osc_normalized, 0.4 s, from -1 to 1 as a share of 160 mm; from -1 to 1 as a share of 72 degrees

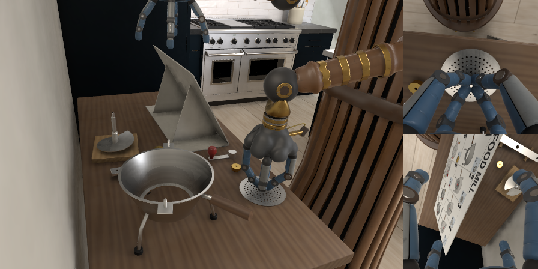R 469 -385 340, 0 0 -100, 91 -42 0, 195, tips 0 -110 179, 109 0 179, 0 109 179, -109 0 179. L 375 52 23, 0 0 -100, -71 70 0, 3, tips 0 13 175, 11 0 174, 0 -10 174, -11 0 174. Camera 841 540 508, -42 -78 -47, -89 45 6

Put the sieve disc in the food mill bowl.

[0.000, 0.000, 0.000, 0.000, 0.000, 0.000, -1.00, 0.000, 0.000, 0.000, 0.000, 0.000, 0.000, 0.000, 0.000, 0.000, 0.000, 0.000, 0.000, -0.008, -0.010, 0.091, 0.000, 0.000, 0.000, 1.00, 0.000, 0.000, 0.000, 0.000, 0.000, 0.000, 0.000, 0.000, 0.006, 0.000, 0.000, 0.000]
